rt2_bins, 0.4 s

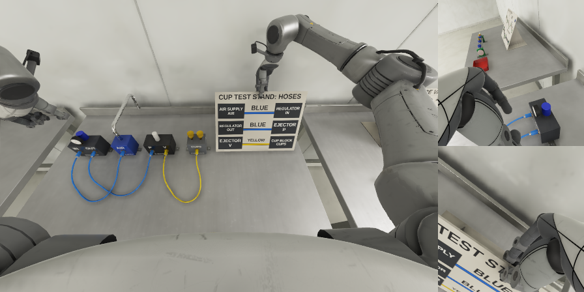R 692 -200 1092, -52 -1 -86, 86 1 -52, 0, tips 17 42 134, 25 54 135, 8 55 134, -11 55 132. L 475 518 1171, 35 3 -94, 10 -100 0, 15, tips 16 -29 122, 18 -72 124, 7 -47 80, -11 -43 71. Base. Camera 128 0 1507, 57 -1 -82, -2 -100 0

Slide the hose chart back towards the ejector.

0 129 128 157 129 145 128 255 128 129 128 127 127 128 128 128 128 128 128 128 128 128 128 128 128 128 219 128 128 128 128 128 128 128 128 128 128 128 128 128 128 128
